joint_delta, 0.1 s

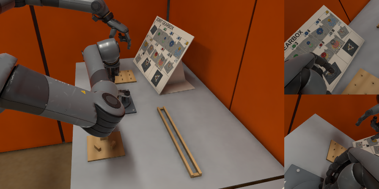R joints 51 21 -62 98 45 -62 18, 515 145 72, -1 1 -100, 49 87 0, 15, tips 14 32 123, 25 62 124, 6 64 124, -13 42 57. L joints 68 79 -73 91 102 -44 -12, 659 321 164, 0 0 -100, -82 58 0, 45, tips 16 -4 124, 27 -88 125, 6 -44 75, -13 -41 67. Torso joints 642. Base. Camera 172 -708 559, 44 73 -52, 86 -51 0

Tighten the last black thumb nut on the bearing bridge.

R484485496507414469609485t509537482i498482493m500483491r500499500 L500498500498500500500499t500500500i500500500m500500500r500500500 B500500500
